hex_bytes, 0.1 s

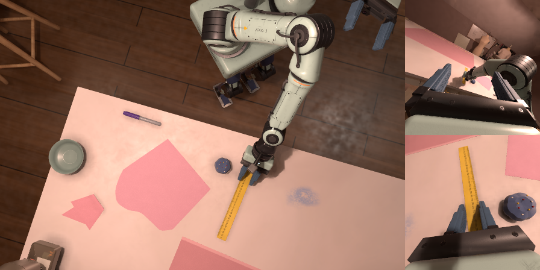R 149 1105 -37, -28 72 -63, -91 0 41, 33. L 414 786 337, -40 3 -92, -87 -33 37, 94. Camera 2025, 0 99 10, 100 0 0

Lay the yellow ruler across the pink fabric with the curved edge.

8587FA773800800800BED800800800800800800000
